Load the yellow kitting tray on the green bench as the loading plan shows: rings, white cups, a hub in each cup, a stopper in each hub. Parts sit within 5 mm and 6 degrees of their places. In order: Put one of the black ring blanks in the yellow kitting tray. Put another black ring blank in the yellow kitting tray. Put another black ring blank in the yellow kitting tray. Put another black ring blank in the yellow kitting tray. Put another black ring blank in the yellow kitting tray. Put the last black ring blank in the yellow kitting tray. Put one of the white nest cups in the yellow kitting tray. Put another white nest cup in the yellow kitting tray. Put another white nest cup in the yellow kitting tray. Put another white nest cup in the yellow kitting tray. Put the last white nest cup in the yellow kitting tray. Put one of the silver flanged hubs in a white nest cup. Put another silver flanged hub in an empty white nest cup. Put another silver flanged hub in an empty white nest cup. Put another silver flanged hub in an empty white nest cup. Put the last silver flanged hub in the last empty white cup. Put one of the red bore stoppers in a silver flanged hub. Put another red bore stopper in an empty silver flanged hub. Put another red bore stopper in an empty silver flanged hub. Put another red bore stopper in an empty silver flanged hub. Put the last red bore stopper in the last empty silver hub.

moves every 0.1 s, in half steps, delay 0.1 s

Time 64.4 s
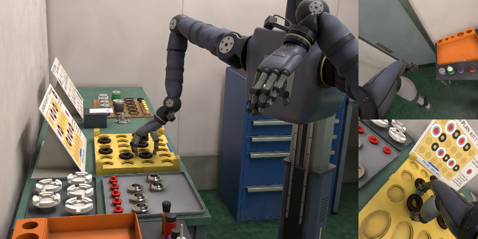C517 R472666692500600500401500483057t514511624i525583626m506584626r490543556l478542551e504543722 L553565501500600500576500565096t515512623i521394624m504394625r487393622l472396602e624571489

R497470464500502500500t501498500i499501500r500499504l500499503
R493478432t501495500i499504500m500504500r500498507l500498505
R488486413500504500500t501487500i499512500m500512500r500499504l500499503
R481490404500506500500t501485500i500512500m500516499r500501503l500500503
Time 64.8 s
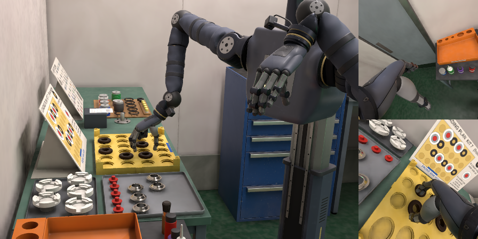C517 R472660685500600500401500484065t514507624i524587626m506587626r490541561l478540555e505540722 L553565501500600500576500565096t515512623i521394624m504394625r487393622l472396602e624571489

R475492403t500488499m500512499r500500502l500500502
R467494405500504500500t500495499i500506499r500500502
R460494408500506500500
R451494413500506500500r500499501l501500501
